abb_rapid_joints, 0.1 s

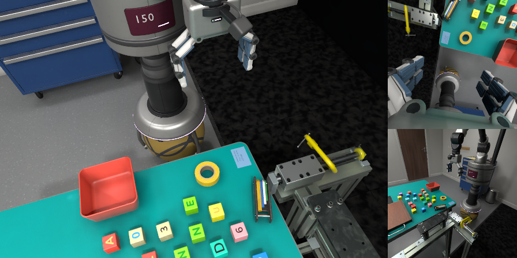R joints -8 41 91 0 48 8, 552 71 1020, 0 0 -100, 0 -100 0, 120. Torso joints 144. Camera 976 -59 1405, -61 11 -79, 28 96 -8
MoveAbsJ [-7.7,41.3,91.0,0.0,47.8,7.7], vmax, fine, tool0;
g_MoveTo 119.8;
Set_torso [144.1];

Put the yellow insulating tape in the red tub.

MoveAbsJ [-7.7,41.4,91.1,0.0,47.5,7.7], vmax, fine, tool0;
Set_torso [120.9];
